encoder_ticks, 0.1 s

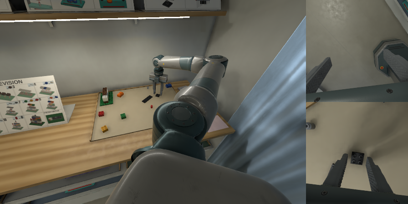R joints 92 110 -101 92 -91 80 -104, 259 -786 35, 0 0 -100, -100 7 0, 46. L joints 142 63 -111 91 114 -115 29, 495 489 425, 0 0 -100, 0 -100 0, 128. Torso joints 626. Base. Head -72 41. Camera 78 -81 579, 23 -72 -66, -95 -30 0
3096,3303,895,3094,1015,2963,864,46,3660,2765,788,3080,3341,735,2376,128,626,0,0,2048,1224,2518

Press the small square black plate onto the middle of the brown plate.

3116,3302,861,3094,1007,2949,866,46,3658,2767,787,3083,3340,737,2377,128,628,0,0,2048,1224,2518
